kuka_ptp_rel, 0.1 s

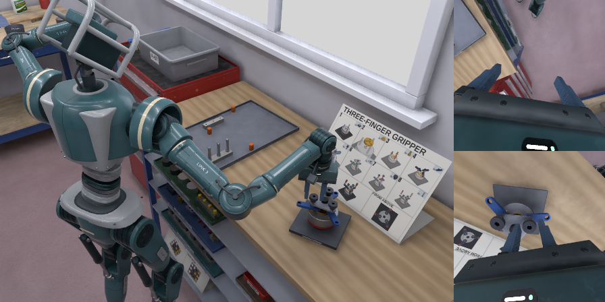R joints -42 62 68 89 -113 110 135, 206 -666 136, 0 0 -100, -28 96 0, 35. L joints 118 64 -89 124 -65 104 -91, 330 249 297, 0 0 -100, -42 91 0, 110. Torso joints 474. Base. Camera -762 -862 1023, 71 37 -60, 45 -89 -1

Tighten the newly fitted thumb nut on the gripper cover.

R: PTP_REL {A1 -0.13, A2 0.02, A3 0.03, A4 0.01, A5 0.08, A6 -0.06, A7 -0.43}
R: GRIP(41.5)
